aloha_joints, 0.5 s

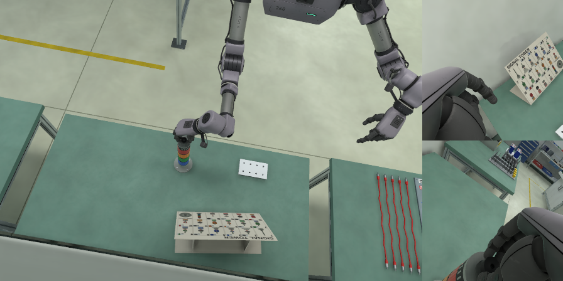R joints 28 -3 66 -39 -96 93, 546 -349 324, 1 1 -100, -8 -100 -1, 18, tips 16 31 125, 22 63 125, 5 64 125, -12 43 56, -28 41 51. L joints 17 45 126 61 -91 24, 480 324 554, -8 -24 -97, -97 23 3, 48, tips 15 -3 124, 24 -90 126, 5 -43 74, -11 -40 66, -27 -38 59. Torso joints 720. Base. Camera 1041 -267 1452, -42 3 -91, -15 98 10
[0.296, 0.789, 2.195, 1.066, -1.591, 0.420, 0.50, 0.015, -0.003, 0.124, 0.024, -0.090, 0.126, 0.005, -0.043, 0.074, -0.011, -0.040, 0.066, -0.027, -0.038, 0.059, 0.490, -0.057, 1.144, -0.687, -1.677, 1.620, 0.18, 0.016, 0.031, 0.125, 0.022, 0.063, 0.125, 0.005, 0.064, 0.125, -0.012, 0.043, 0.056, -0.028, 0.041, 0.051, 0.720, 0.000, 0.000, 0.000]

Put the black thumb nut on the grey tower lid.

[0.294, 0.796, 2.195, 1.072, -1.587, 0.422, 0.50, 0.015, -0.003, 0.124, 0.024, -0.089, 0.126, 0.005, -0.043, 0.074, -0.012, -0.040, 0.065, -0.027, -0.038, 0.059, 0.870, -0.001, 0.523, -0.343, -1.939, 2.554, 0.03, 0.017, 0.041, 0.122, 0.021, 0.057, 0.123, 0.005, 0.056, 0.122, -0.012, 0.043, 0.056, -0.028, 0.041, 0.051, 0.719, 0.000, 0.000, 0.000]
